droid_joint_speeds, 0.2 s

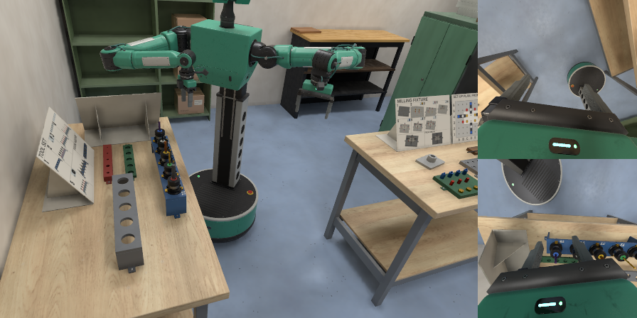R joints 82 27 -81 130 -93 99 138, 379 -52 302, 0 0 -100, 59 81 0, 60. L joints 8 100 4 108 103 -98 19, 437 549 424, 0 0 -100, 0 -100 0, 110. Torso joints 745. Base. Camera 1658 649 960, -79 -25 -56, -36 93 9

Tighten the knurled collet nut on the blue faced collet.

[0.04, -0.11, -0.01, 0.02, 0.04, 0.00, 0.01, 0.46, -0.01, 0.01, 0.01, 0.00, 0.01, 0.00, 0.00, 0.00, -0.002, 0.000, 0.000, 0.00]
